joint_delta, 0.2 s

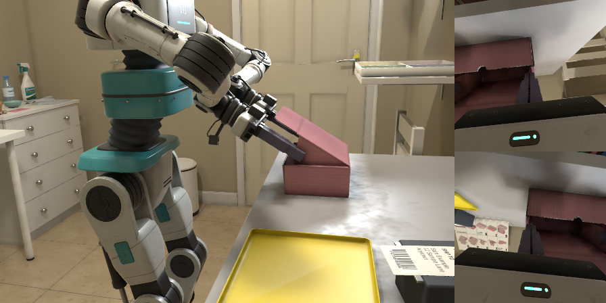R joints 70 29 -117 127 -1 -97 116, 455 -103 100, 85 -2 -53, 4 100 3, 2. L joints 58 35 -105 127 -9 -92 103, 460 103 98, 85 -2 -53, 1 100 -2, 2. Torso joints 392. Base. Camera 508 -1043 361, -23 94 -26, 97 23 -4

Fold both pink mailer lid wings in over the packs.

R499500499499499501501540 L500499501500502499500498 B500500500
